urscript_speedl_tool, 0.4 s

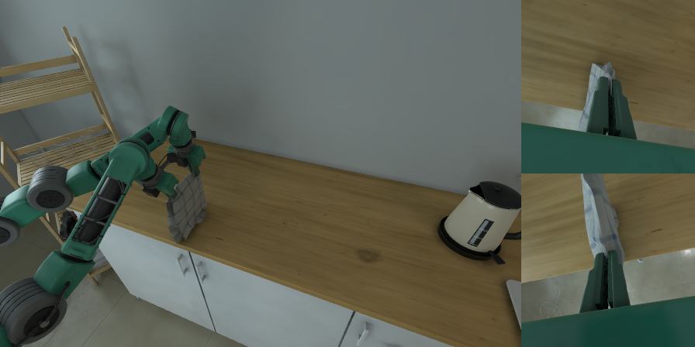R -298 601 625, 14 92 36, 93 0 -36, 4. L -248 613 745, 7 98 18, 93 0 -37, 4. Base. Camera 1655, -2 63 77, 100 3 0

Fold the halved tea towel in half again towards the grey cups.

speedl(in_tool([0.016, 0.047, 0.014, 0.00, 0.00, 0.00]), a=5) # right
rq_move(255) # right
speedl(in_tool([0.019, 0.047, 0.015, 0.00, 0.00, 0.00]), a=5) # left
rq_move(255) # left
set_base([0.000, 0.000, 0.000])
